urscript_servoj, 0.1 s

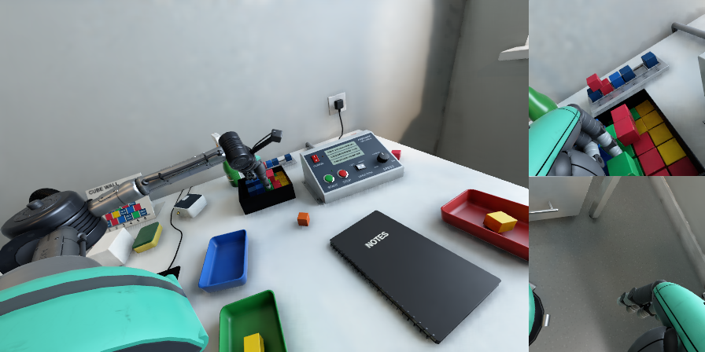R joints 51 109 -111 140 -17 -32 97, 168 -340 517, -33 0 -94, 94 0 -33, 96, tips 15 -12 123, 21 106 124, 4 106 125, -13 107 122, -28 104 102. L joints 81 99 -58 119 54 -73 86, 530 492 809, 19 -3 -98, -57 -82 -9, 10, tips 15 -29 124, 15 -65 125, 7 -43 71, -10 -40 63, -21 -39 57. Torso joints 78. Base. Head 48 15. Camera 232 69 1118, 50 72 -48, 69 -67 -28
servoj([0.8877, 1.9002, -1.9448, 2.4453, -0.2911, -0.5625, 1.6983]) # right
rq_move(0) # right
set_thumb([0.015, -0.012, 0.123]) # right
set_index([0.021, 0.106, 0.124]) # right
set_middle([0.004, 0.106, 0.125]) # right
set_ring([-0.013, 0.107, 0.122]) # right
set_little([-0.028, 0.104, 0.102]) # right
servoj([1.4114, 1.7215, -1.0062, 2.0772, 0.9474, -1.2755, 1.5084]) # left
rq_move(228) # left
set_thumb([0.015, -0.029, 0.124]) # left
set_index([0.015, -0.065, 0.125]) # left
set_middle([0.007, -0.043, 0.071]) # left
set_ring([-0.010, -0.040, 0.063]) # left
set_little([-0.021, -0.039, 0.057]) # left
set_torso([0.078])
set_base([0.000, 0.000, 0.0000])
set_head([0.8363, 0.2615])

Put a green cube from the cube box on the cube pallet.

servoj([1.4303, 1.7049, -0.9698, 2.0606, 0.9745, -1.3182, 1.4726]) # left
rq_move(255) # left
set_thumb([0.016, -0.040, 0.121]) # left
set_index([0.016, -0.054, 0.122]) # left
set_middle([0.007, -0.043, 0.069]) # left
set_ring([-0.010, -0.040, 0.061]) # left
set_little([-0.020, -0.040, 0.055]) # left
set_head([0.8348, 0.2635])
